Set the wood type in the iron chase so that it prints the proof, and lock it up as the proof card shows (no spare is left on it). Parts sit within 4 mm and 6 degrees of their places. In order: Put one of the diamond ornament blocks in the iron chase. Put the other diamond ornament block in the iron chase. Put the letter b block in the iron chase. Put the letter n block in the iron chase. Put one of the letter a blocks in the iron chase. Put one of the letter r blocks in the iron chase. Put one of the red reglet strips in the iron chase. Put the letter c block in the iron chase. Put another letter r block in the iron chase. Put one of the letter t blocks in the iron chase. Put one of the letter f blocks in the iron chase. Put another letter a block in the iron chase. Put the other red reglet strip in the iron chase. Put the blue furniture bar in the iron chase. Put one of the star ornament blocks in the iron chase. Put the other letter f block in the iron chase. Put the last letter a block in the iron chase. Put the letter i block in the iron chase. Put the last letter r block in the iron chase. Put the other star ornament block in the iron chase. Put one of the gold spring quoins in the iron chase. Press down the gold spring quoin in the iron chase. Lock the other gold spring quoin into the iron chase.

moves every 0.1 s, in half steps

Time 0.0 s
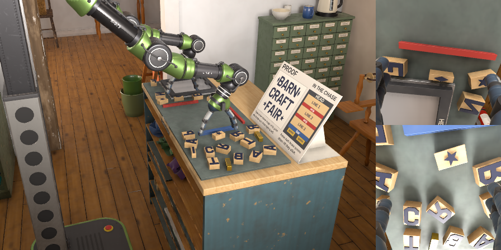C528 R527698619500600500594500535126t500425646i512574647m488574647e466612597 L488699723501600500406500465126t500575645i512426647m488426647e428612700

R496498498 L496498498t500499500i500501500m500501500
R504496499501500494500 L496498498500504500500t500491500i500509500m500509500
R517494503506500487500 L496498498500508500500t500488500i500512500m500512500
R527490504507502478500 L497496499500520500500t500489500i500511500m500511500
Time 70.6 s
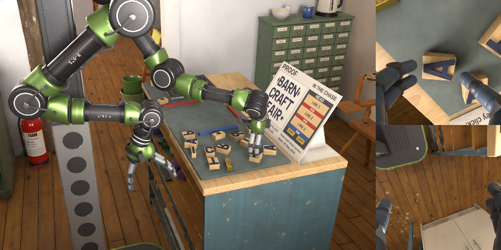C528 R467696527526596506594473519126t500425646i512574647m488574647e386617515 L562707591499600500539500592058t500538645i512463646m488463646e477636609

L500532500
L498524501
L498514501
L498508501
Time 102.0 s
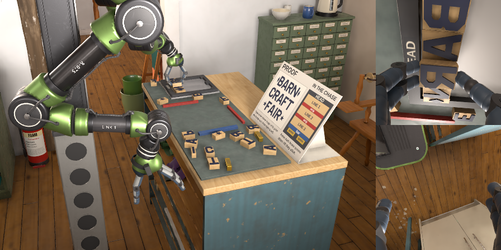C528 R474695509527596505595473518126t500425646i512574647m488574647e393618498 L479705761502599489595502532045t500531645i512469647m488469647e446625681

L503516491524500508500
L500516493
L499514496508500502500
hold
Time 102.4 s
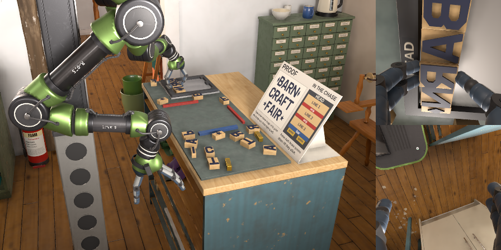C528 R474695510527596505595473518126t500425646i512574647m488574647e393617498 L479708761499600499595501532045t500531645i512469646m488469647e446632673

L501504497
hold
hold
hold
L500500500
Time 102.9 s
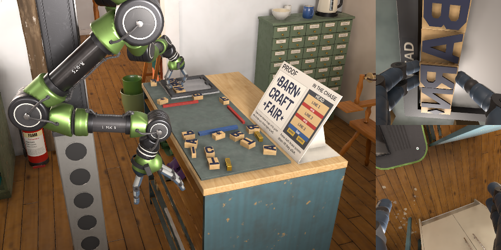C528 R474695509527596505595473518126t500425646i512574647m488574647e393617498 L479708761498600500595502532045t500531645i512469646m488469646e446632673

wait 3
Lt500494499i500506499m500506499
Lt500499500i500501500m500501500
Lt500501500i500499500m500499500
Lt500502500i500497500m500497500
Lt500503500i500496500m500496500
Lt500503500
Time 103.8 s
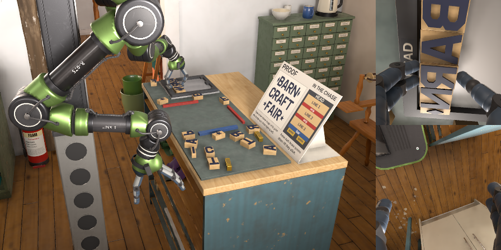C528 R474695510527596505595473518126t500425646i512574647m488574647e393617498 L480708761499600500595501532050t500534645i512467646m488467646e446632673

Li500497500m500497500
Li500497500m500497500
L499496496
L499490496
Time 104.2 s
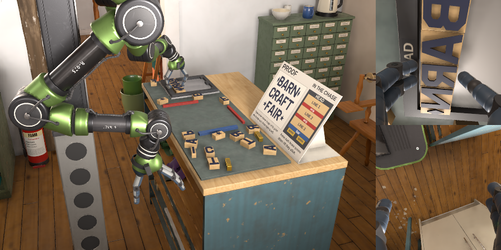C528 R474695510527596505595473518126t500425646i512574647m488574647e393618498 L479708761499600500595501532055t500536645i512464646m488464646e446632673

L499478496
L501462497t500501500i500501500m500501500
L504452495
L509450489
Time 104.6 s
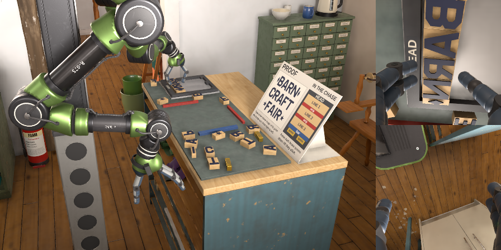C528 R474695510527596505595473518126t500425646i512574647m488574647e393618498 L480702761499600500595501532056t500536645i512464646m488464646e446634671

L521456474
L535460455
L554464433
L575470410
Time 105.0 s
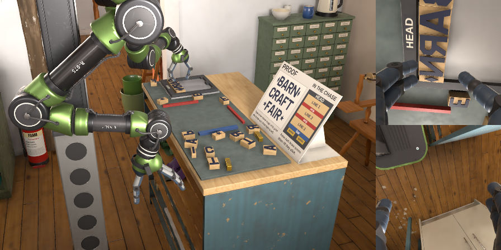C528 R474695510527596505595473518126t500425646i512574647m488574647e393618498 L486695753499600500595501532056t500537645i512464646m488464646e447638665

L592478392500502500500
L601488381
L604496379
L604498381
